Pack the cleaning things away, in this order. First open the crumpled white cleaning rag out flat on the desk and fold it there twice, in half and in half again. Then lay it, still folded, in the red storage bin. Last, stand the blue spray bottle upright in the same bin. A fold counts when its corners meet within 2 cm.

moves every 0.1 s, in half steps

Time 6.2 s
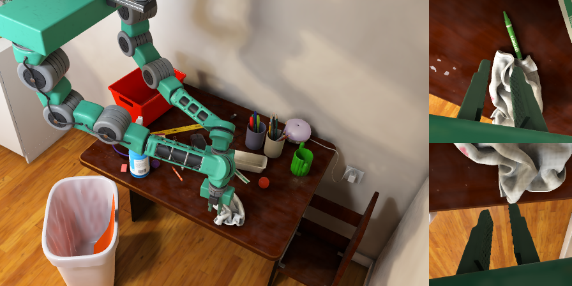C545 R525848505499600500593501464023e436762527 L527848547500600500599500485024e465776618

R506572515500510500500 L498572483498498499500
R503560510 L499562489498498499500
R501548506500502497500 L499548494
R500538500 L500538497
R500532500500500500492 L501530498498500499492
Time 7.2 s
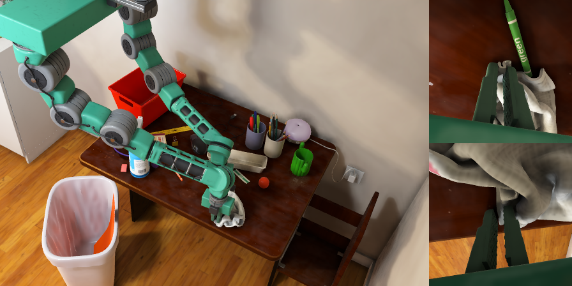C545 R527863506501600499592499460007e440766527 L528863544501600499599498486008e467779615

R486514504
hold
hold
hold
hold
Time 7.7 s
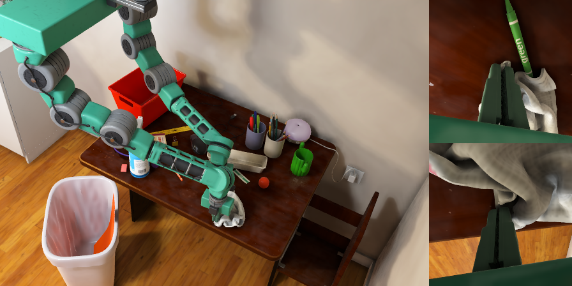C545 R527863507501600500592499460002e440766527 L528863544501600499599499486003e467779615

R489488504e488512503 L492488507
R489462504e481512505 L493464505
R497436500500500500500 L503438500500502500500
R508420493 L514424496501504498500
R510410490500502497500 L522412495500510497500
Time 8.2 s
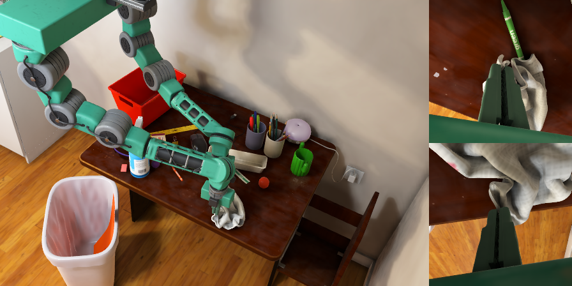C545 R526850506501600500592499460002e436767528 L529850545501600499599498483003e466776616

R512400489498504496500 L531406494500514497500
R516394487497506495500 L539400493499518494500
R520392485497506495500 L546398491499520494500
R521396483498506496500e509460495 L550402491499520494500e513482490
R523408480498506496500 L557414489499518494500
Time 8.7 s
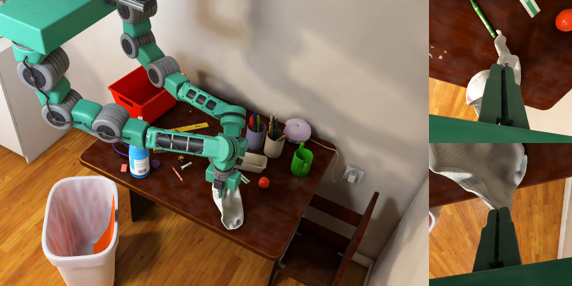C545 R531822503506600497589493455002e435760527 L540824542506600497594493467003e471770613

R528428474497504495500e512480494 L570434486499518494500e541448474
R531450471497504495500e524472489 L584452485499518494500e527460483
R532468469497504498500e527468486 L586468485498516493500
R531474471498504496500e527476486 L584478485499514494500e554458471
R524480476498504496500e519486489 L568482485498512496500e543454478
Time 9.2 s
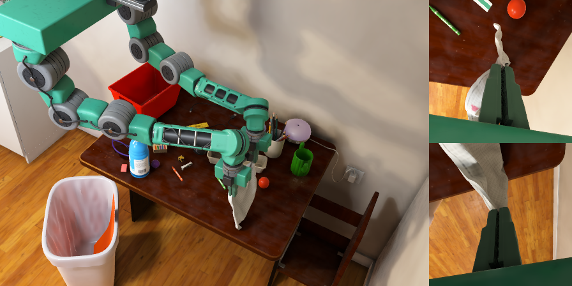C545 R539811495510599494587488452002e441753524 L561813538510599495588489454003e483759606

R518486484e513486493 L547488492498508496500e528470487
R506498492e508494496 L522498497e514492496
Re501500498 Le503498500
hold
hold
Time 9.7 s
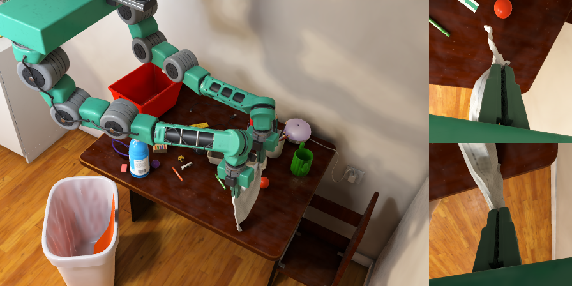C545 R540810493511599494587488452002e443752523 L566813538511599494587487452003e487755604

hold
hold
hold
hold
hold
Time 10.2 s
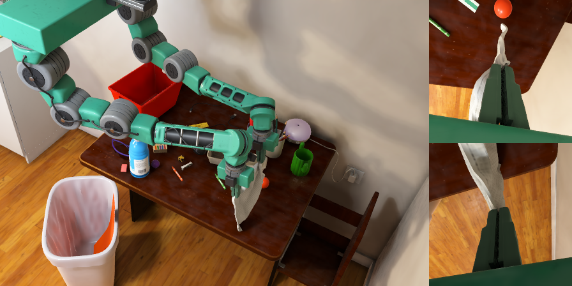C545 R540810493511599494587487452002e443752523 L566813538511599494587487452003e487755604

hold
R488512508 L487516507500502503500
R475524516502502501500 L473532514
R461536523502502504500 L460546522502500504500
R459536523502500504500 L457546522502500504500
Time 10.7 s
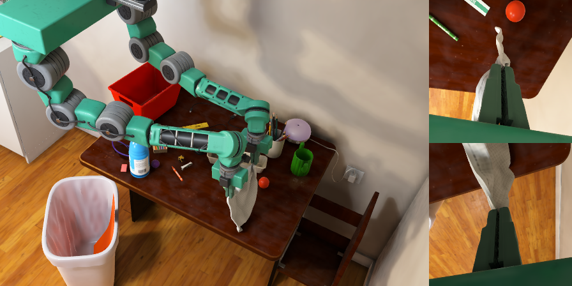C545 R535815497509599494587489451002e439756525 L560819541509599495587490451003e484759606

R456542526503500505500 L459546523502502504500
R452548528 L454550525502502504500
R448554530502500504500 L453550527503500505500
R446556529502500504500 L454548525503500505500
R449558529503500505500e456526516 L459546523502500504500
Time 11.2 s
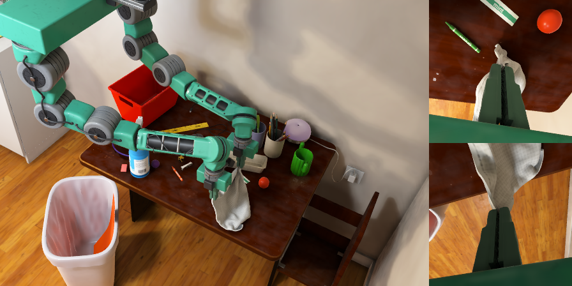C545 R523827504506600496587493451002e427765529 L549831547505600497587494451003e476767613

R448560530 L457546525502500504500
R447562532502500504500 L457546525502500504500
R445562530502500504500 L456548524502500504500
R448558530502500504500 L456546524502500504500
R446558529502500504500 L456544524502500504500
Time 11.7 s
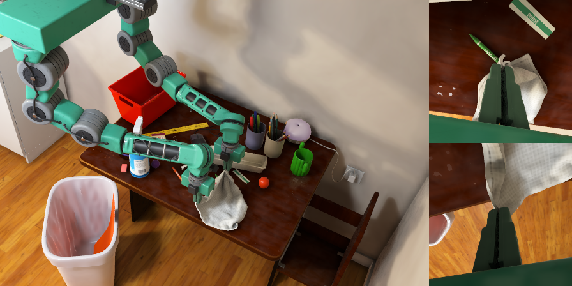C545 R509843512503600498587497451002e415773533 L537843553502600499587498451003e468773619

R448556530502500504500 L457544525
R449554529503500502500 L457544525500500503500
R453550527 L457544525502500501500
R456546524 L457542525502500501500
R459538523 L459538523
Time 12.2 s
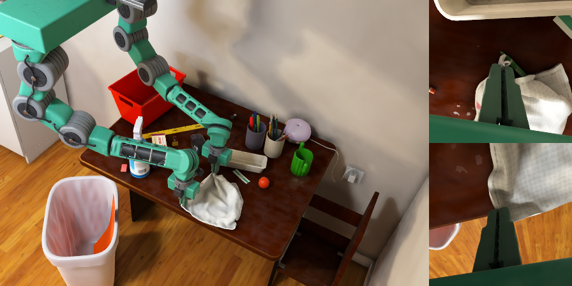C545 R494857519501600500587499451002e403778536 L525856561500600500587500451003e460779626

R461534523 L461534520
R467526519 L465526518
R472520516 L472518516
R485508509 L484510510
R495502503
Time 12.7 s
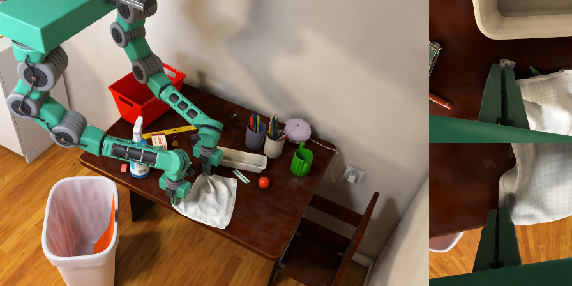C545 R487863524501600500587499451002e396780538 L518861565500600500587500451003e453781632

hold
hold
hold
R500502500499500502518 L500500500500500500517
hold
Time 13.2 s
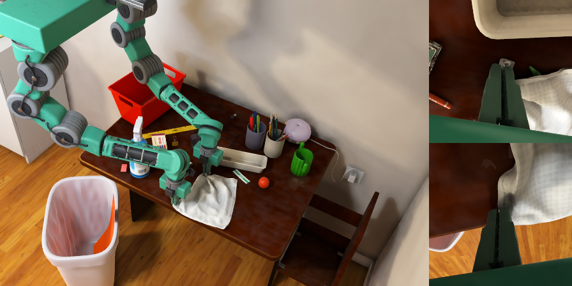C545 R488863524500600500587500451002e396780538 L518861565500600500587500451003e454781632

R500500500500500500500
hold
hold
hold
hold
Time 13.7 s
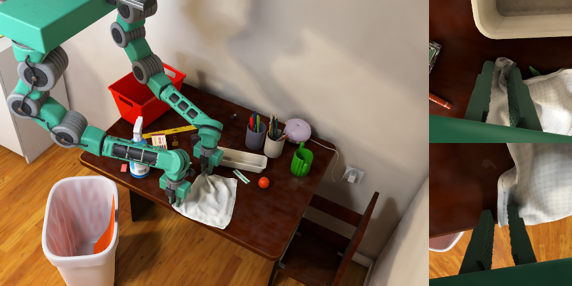C545 R488863524500600500587500451020e396780538 L518861564500600500587500451020e454781632

hold
R500496500 L500496500
R500478500 L500478500
R502458497 L503458500
R514444486 L517444498
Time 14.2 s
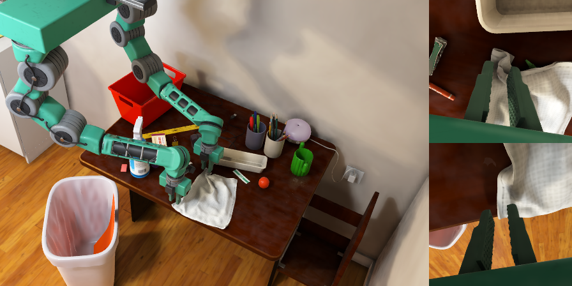C545 R488858523500600500587499451020e395779538 L518857564500600500587500451020e453780632

R528434471500500500503 L534436496500500500503
R542430457 L552432493
R550432450502500501504 L560436492
R554434446 L566436491
R555436444499500502505e537488486 L566438491e546464468
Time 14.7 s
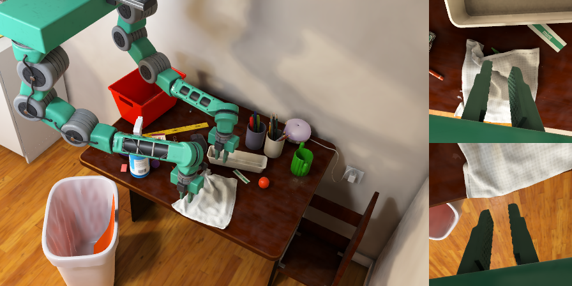C545 R500839511500600500587500451025e406774535 L533838562500600499587500451023e461775627

R554436446 L565438493
R552436447 L563438494500500500503
R550440450 L559444493
R541450456 L551452494
R528464468 L535466497
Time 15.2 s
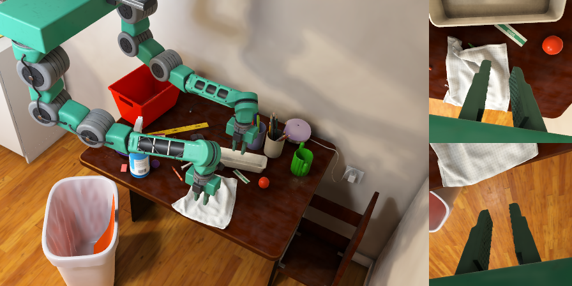C545 R511825499500600500587500451025e422768528 L547824561500600499587500451026e473767620

R521476481 L525476497
R510488490
L503498500
hold
hold
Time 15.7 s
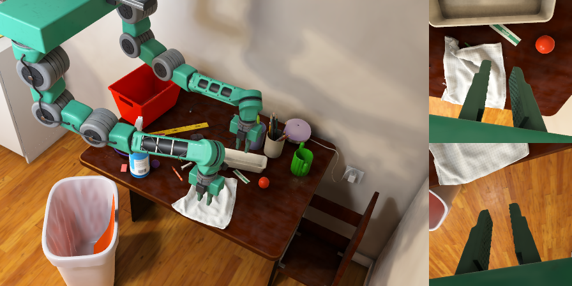C545 R514822496500600500587500451025e425765526 L550821561500600499587500451026e475765618

R513520503500494500500 L498518496500494500500
R527540504498490499500 L497540490500490500500
R542564508500484497500 L497564488503484500500
R552574508499480494500 L497574482501480498500
R558584508498478496500 L495584481500478500500
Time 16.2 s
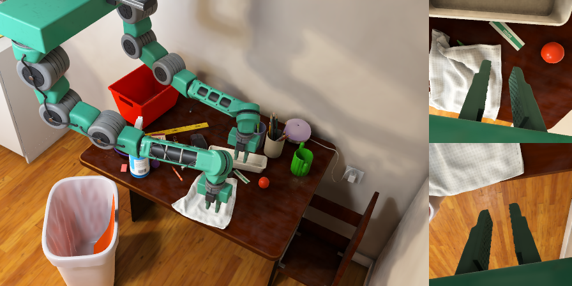C545 R524836498501600499593499462025e431766526 L549835557500600501593500462026e476769617

R561588510498476496500 L495588481500476500500
R559586509499478494500 L497586482498478499500
R553582507498480493500 L495584483498480499500
R535570505499486494500 L495572491500488500500
R519560505 L497558495500494500500
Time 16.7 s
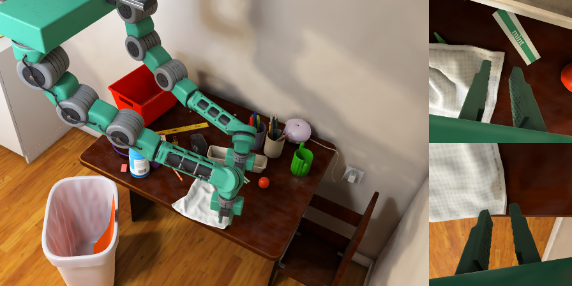C545 R536857499504600499598496478025e446762523 L548857554500600501598501478026e478773613

R509548502500498497500 L500548497
R504536501500500497490e512502497 L500540500498500499488e504502498
R500524500 L500524500
R501512498498500499476 L499512502500500500474
R497514500
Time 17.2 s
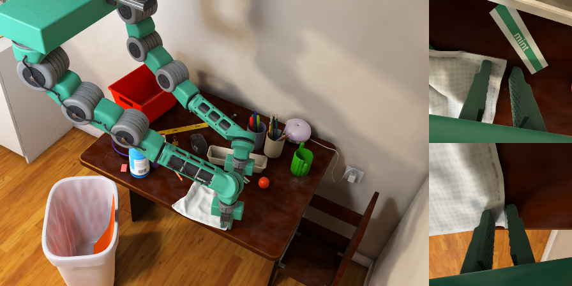C545 R537863499505600499598495479018e450761522 L548863553500600500598500479026e479773612

L498512503
R496510502 L498512503
L498510503
R497508500
hold
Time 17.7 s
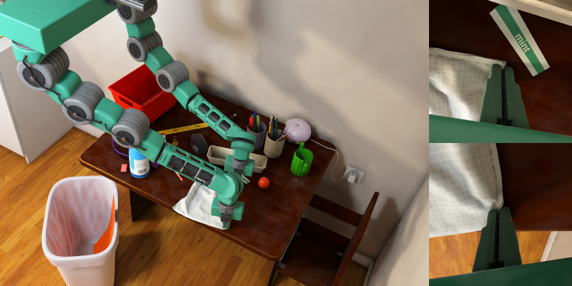C545 R537864499505600498598495479002e451761522 L548864553500600500598500479002e479774612

hold
hold
R489486504e474532507 L493484505
R481464508502502501500e450554514 L485462509500502500500
R466444517500504500500 L474440513500504497500
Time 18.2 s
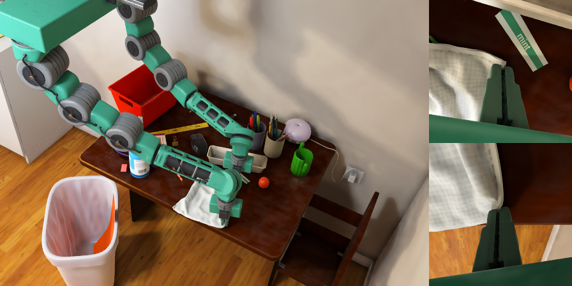C545 R534859501505600499597495478002e445766524 L546858554500600500597500478002e477773613

R455434521500506500500 L465436518500506497500
R439428528500508500500 L456430524500508497500
R431424532500510500500 L448428527500510500500
R426426535502510501500 L443428526500510500500
R426426535502510501500 L443426526501510498500
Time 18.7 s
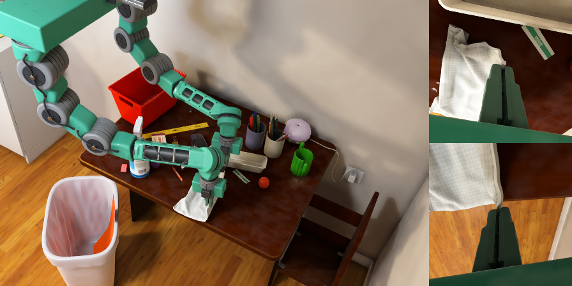C545 R518840508507600498595493470002e423780531 L534840561503600499595497470002e464775624

R426426535500510500500 L443426526500512497500
R423426536499510502500 L445426528500512497500
R423426536500510503500 L444426529501510498500
R426424535502510501500 L443424526501510498500
R429424535500510500500 L443426526500510500500
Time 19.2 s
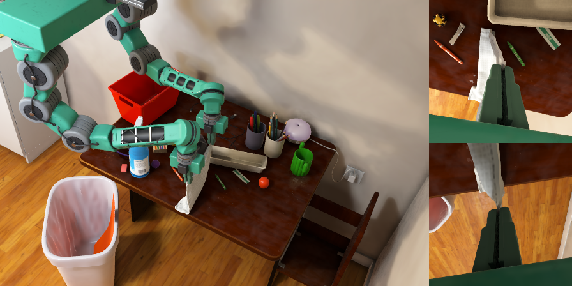C545 R498820518508600497592492462002e405783536 L519820568506600498592494461002e451772635

R427424534500512500500 L445426528498510499500
R427426534502512501500e469490506 L445428528500510497500e465492534
R429436535500510503500 L445438528501512498500e469502532
R434462532500510500500 L450462524501510498500e474508530
R442490528500508500500 L457490519500508500500
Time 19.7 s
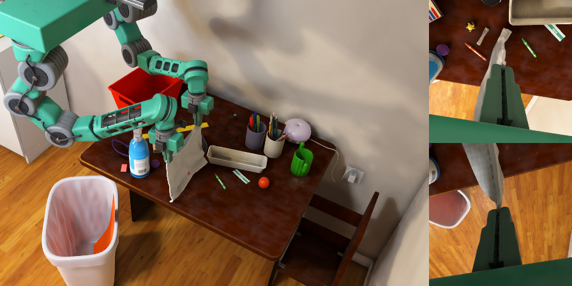C545 R481805526508600496588491454002e391781539 L507805574508600496588491454002e442771644

R474522510500506503500 L485524506502506501500
R515538491502504504500 L520538488502504501500
R540546478502502504500 L540546478502502504500
R543548475503500502500 L543548475
R543552475502500501500 L544552476500500503500
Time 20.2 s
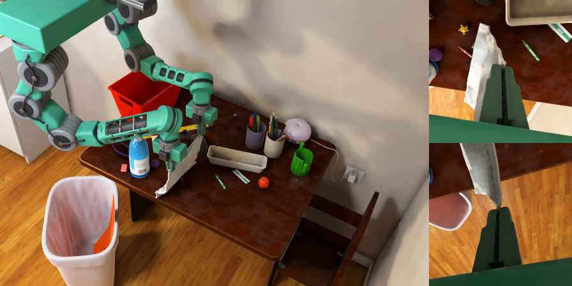C545 R485816523504600498587495451002e393785539 L511816571505600498587494451002e445774641

R546554475502500501500 L547554473
R551556471 L551556471502500501500
R554558471502500501500 L554558471502500501500
R554560471 L555558470
R555560470502500501500 L555560470499500502500
